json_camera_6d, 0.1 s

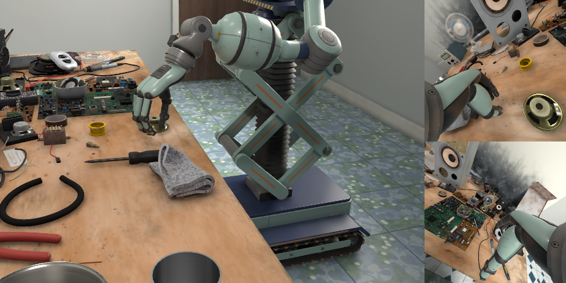R -222 -467 1348, -2 91 41, -95 10 -28, 96, tips 15 -12 123, 21 106 124, 4 106 125, -13 107 122. L -126 -36 962, -1 92 40, 77 -25 59, 24, tips 15 -28 125, 21 -67 126, 4 -66 126, -13 -67 122. Camera 404, 2 -91 -41
{"right": {"position": [-0.222, -0.467, 1.348], "rotation": [0.297, 0.395, -0.869, -0.954, 0.100, -0.281], "gripper": 0.096, "thumb": [0.015, -0.012, 0.123], "index": [0.021, 0.106, 0.124], "middle": [0.004, 0.106, 0.125], "ring": [-0.013, 0.107, 0.122]}, "left": {"position": [-0.126, -0.036, 0.962], "rotation": [-0.639, -0.316, 0.701, 0.769, -0.248, 0.589], "gripper": 0.024, "thumb": [0.015, -0.028, 0.125], "index": [0.021, -0.067, 0.126], "middle": [0.004, -0.066, 0.126], "ring": [-0.013, -0.067, 0.122]}}

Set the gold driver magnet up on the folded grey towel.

{"right": {"position": [-0.222, -0.467, 1.348], "rotation": [0.297, 0.395, -0.869, -0.954, 0.099, -0.282], "gripper": 0.096, "thumb": [0.015, -0.012, 0.123], "index": [0.021, 0.106, 0.124], "middle": [0.004, 0.106, 0.125], "ring": [-0.013, 0.107, 0.122]}, "left": {"position": [-0.131, -0.064, 0.980], "rotation": [-0.638, -0.317, 0.701, 0.770, -0.248, 0.588], "gripper": 0.042, "thumb": [0.015, -0.017, 0.125], "index": [0.021, -0.077, 0.125], "middle": [0.004, -0.076, 0.125], "ring": [-0.013, -0.077, 0.122]}}
